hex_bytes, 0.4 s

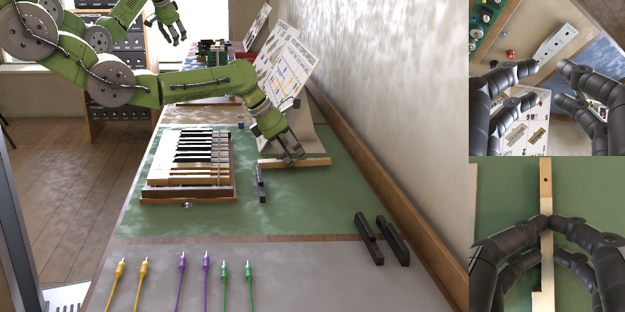R 158 451 979, 57 82 1, 3 0 -100, 0, tips 19 -5 147, 18 7 147, -18 13 146, -18 -12 146. L -219 247 1578, 19 85 49, -66 -26 70, 15, tips 19 16 146, 18 -16 146, -18 -16 146, -18 15 146. Base. Camera 486, 0 42 91, 100 0 0

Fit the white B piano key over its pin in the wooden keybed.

8EA8046C4800800800FFF8009157308006806B38006726C580098C6CB800800800800800800E09800800800800800800800800800800800800800800800
